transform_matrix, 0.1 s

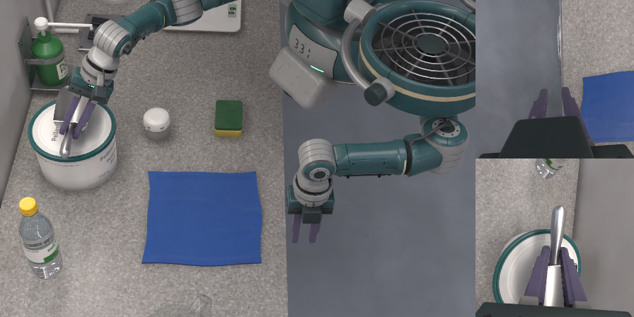R 573 -255 168, 50 -12 -86, 63 -63 45, 17. L 384 235 123, 0 0 -100, 74 -68 0, 22. Camera 1048 695 1278, -46 -45 -76, -72 69 3
right matrix: 0.595 0.632 0.497 0.573 0.769 -0.628 -0.122 -0.255 0.235 0.455 -0.859 0.168; gripper: 0.017
left matrix: 0.676 0.737 -0.002 0.384 0.737 -0.676 -0.003 0.235 -0.004 0.001 -1.000 0.123; gripper: 0.022

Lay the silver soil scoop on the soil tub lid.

right matrix: 0.594 0.626 0.506 0.578 0.771 -0.623 -0.134 -0.267 0.231 0.469 -0.852 0.152; gripper: 0.000
left matrix: 0.676 0.737 -0.002 0.384 0.737 -0.676 -0.003 0.235 -0.004 0.000 -1.000 0.123
